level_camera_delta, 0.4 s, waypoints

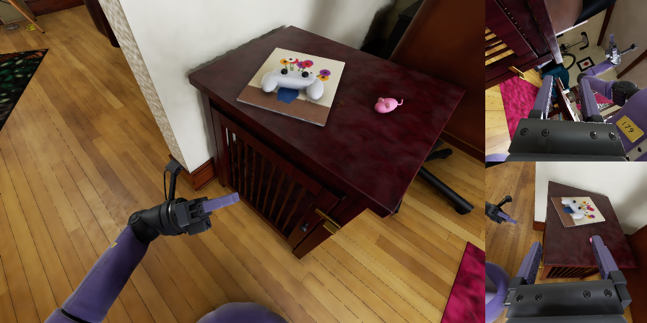R 281 62 86, -55 33 77, 66 -40 64, 68. L -24 339 156, 94 -29 19, -17 -86 -49, 36. Camera 906, 0 81 58, 100 0 0

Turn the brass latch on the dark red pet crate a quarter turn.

R500500500500500500500 L626606487454500511500
